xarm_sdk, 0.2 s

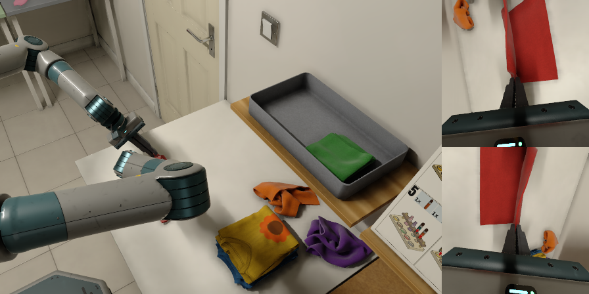R 592 -88 93, 50 0 -87, 87 0 50, 4. L 609 141 77, 48 -25 -84, -87 3 -50, 3. Base. Camera 298 -794 1115, 37 58 -73, 84 -54 0
right.set_servo_cartesian([592.0, -88.0, 92.9, 150.1, 0.2, 89.9])
right.set_gripper_position(24)
left.set_servo_cartesian([608.9, 141.1, 76.6, -149.4, -11.6, -98.7])
left.set_gripper_position(21)
base.move(0.0, 0.0, 0.0)

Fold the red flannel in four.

right.set_servo_cartesian([568.8, -88.2, 77.2, 144.0, 0.1, 89.9])
right.set_gripper_position(38)
left.set_servo_cartesian([588.3, 140.8, 66.4, -142.9, -10.4, -99.9])
left.set_gripper_position(0)
base.move(-0.2, 0.1, 0.0)
